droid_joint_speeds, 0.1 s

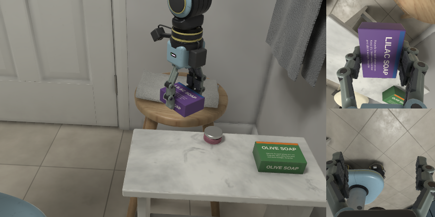R joints 52 0 39 0 -87 0, 628 -243 677, -1 0 -100, 0 -100 0, 104. L joints -25 55 87 56 -58 -7, 231 562 567, 1 1 -100, 8 100 1, 58. Torso joints 359. Camera 645 97 955, -60 58 -56, 68 73 4

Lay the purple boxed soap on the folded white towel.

[-0.01, 0.00, 0.01, 0.00, -0.01, 0.00, 0.00, -0.45, 0.31, -0.25, 0.55, 0.52, 0.36, 0.49, 0.000]
